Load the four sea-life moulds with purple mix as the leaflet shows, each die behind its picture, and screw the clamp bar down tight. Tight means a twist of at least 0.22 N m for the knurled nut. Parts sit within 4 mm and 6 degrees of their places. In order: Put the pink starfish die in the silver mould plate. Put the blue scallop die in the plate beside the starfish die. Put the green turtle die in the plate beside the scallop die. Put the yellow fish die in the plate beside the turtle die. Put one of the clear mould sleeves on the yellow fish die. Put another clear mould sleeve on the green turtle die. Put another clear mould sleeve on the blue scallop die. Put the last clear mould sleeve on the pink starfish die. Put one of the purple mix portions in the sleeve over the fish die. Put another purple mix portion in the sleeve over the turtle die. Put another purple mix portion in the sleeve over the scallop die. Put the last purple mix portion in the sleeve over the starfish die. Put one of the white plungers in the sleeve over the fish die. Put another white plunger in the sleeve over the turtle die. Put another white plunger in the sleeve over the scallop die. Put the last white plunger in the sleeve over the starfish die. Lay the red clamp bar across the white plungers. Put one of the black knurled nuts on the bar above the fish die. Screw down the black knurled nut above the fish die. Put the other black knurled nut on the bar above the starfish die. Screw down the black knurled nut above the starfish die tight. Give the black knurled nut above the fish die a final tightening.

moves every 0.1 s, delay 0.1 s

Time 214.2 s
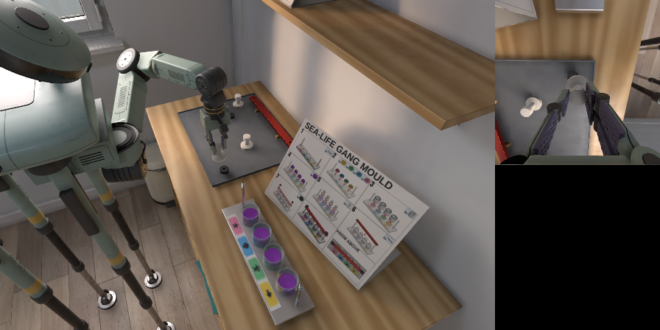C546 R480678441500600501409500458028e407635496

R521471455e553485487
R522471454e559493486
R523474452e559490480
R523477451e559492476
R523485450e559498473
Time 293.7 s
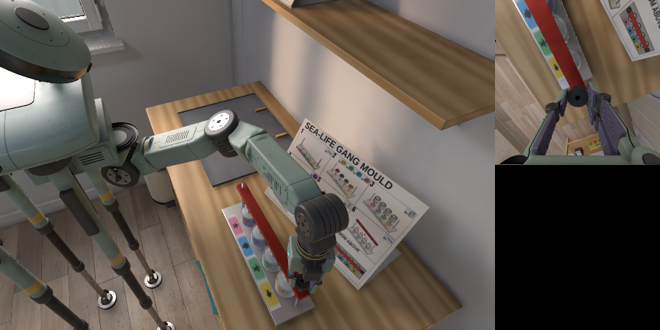C546 R535674323499600500600501498031e491630400

R500506500
R500506500
R500506501
R500505500
R500505500
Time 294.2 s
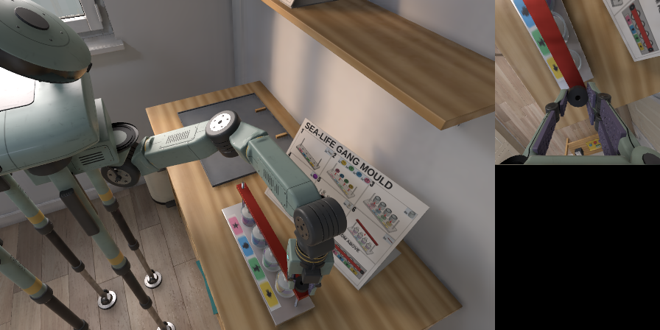C546 R535676323499600500600501498031e492631401

R500506500
R500506500
R500504500
R500500500
hold
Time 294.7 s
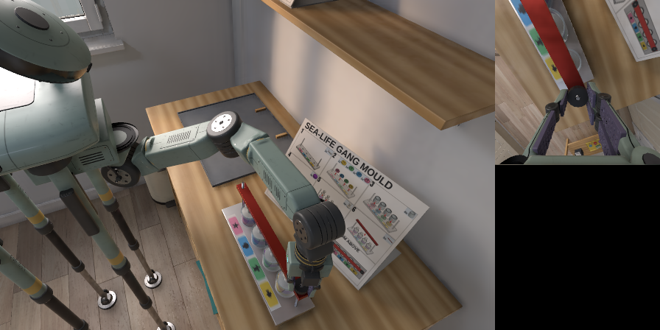C546 R535679323499600500600501498031e493632402

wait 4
R500500501500524500507
R500500501500548500500
R500500501500557500500
R501500501500559500500
R501500501500560500500
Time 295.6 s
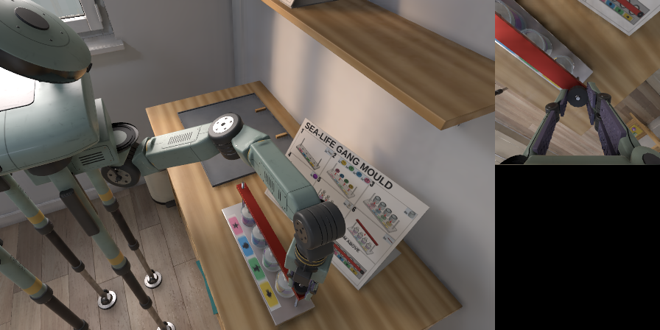C546 R535679323499600500585501448031e493634402

R501500501500560500500
R501500500500559500500
R501500500500560500500
R501500500500560500500
R501500500500559500500
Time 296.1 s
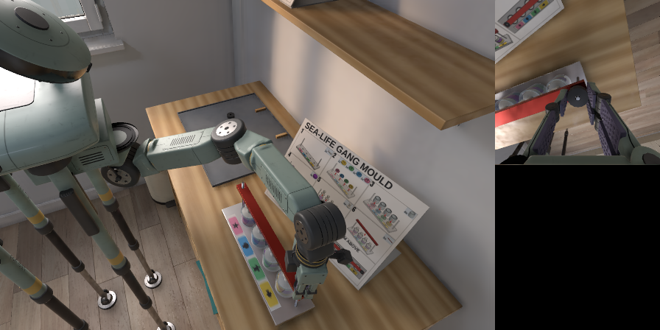C546 R535679323499600501494501400031e495638401

R501500500500559500500
R501500500500559500500
R501500499499559500500
R501500499499560500500
R501500499500559500500
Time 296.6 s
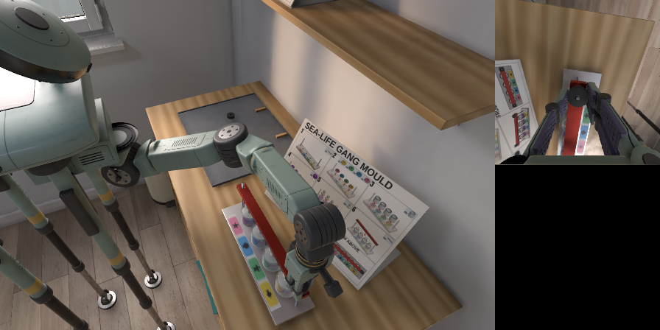C546 R535679323500600501409500458031e496641401

R500500499500560500500
R500500499500559500500
R500500499499560500500
R500500499499559500500
R500500499500560500500
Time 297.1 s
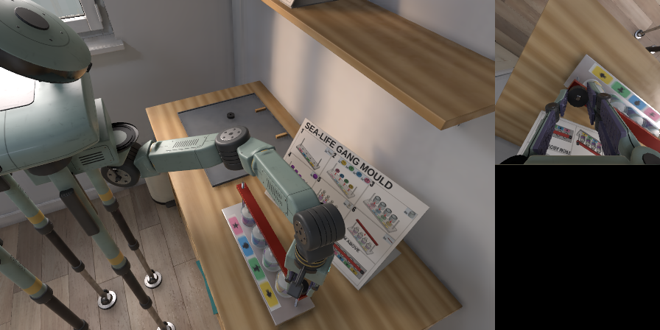C546 R535679323500600500419500558031e496643401

R499500499500559500500
R499500500499560500500e499496504
R499500500499560500500
R499500500500559500500
R499500500500560500500
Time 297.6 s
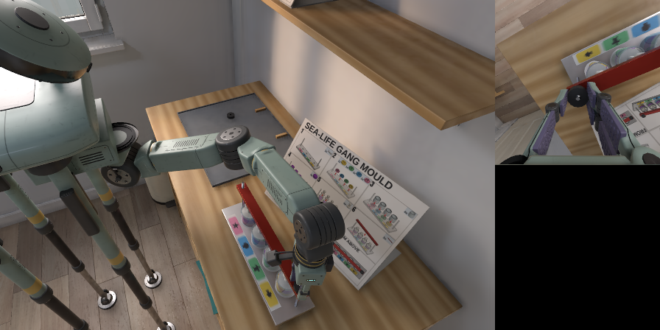C546 R535679323500600500512500599031e497643401

R499500500500551500514
R500500500500511500511
R500500500500467500500
R501500501500444500500
R501500500500438500500
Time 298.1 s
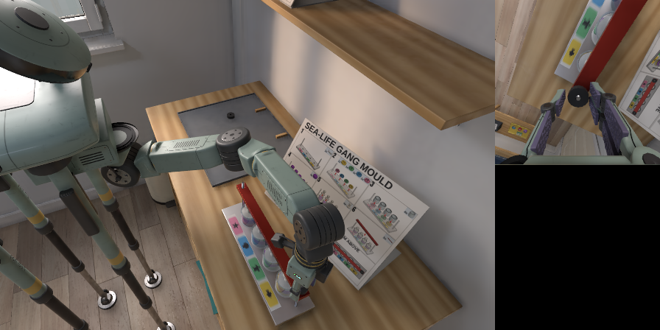C546 R535679323500600500552500585043e497644401

R501500500500440500500
R500500500500439500500
R500500501500440500500
R500500500500440500500
R500500500500440500500
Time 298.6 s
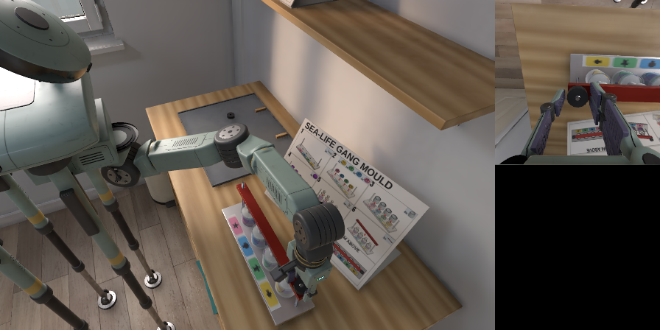C546 R535679323500600500447500585042e496641401

R500500500500440500500
R501499500500439500500
R500499500500439500500
R500500500500439500500
R500500500500439500500
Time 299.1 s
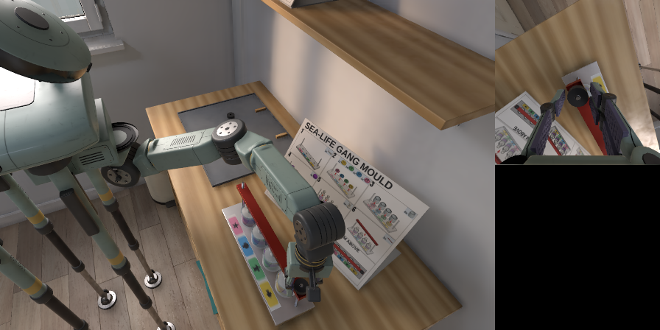C546 R535679323500600500400500492042e495638401

R500500500500440500500
R500500500500438500500
R500500500500439500500
R500500500500440500500
R500500500500439500500
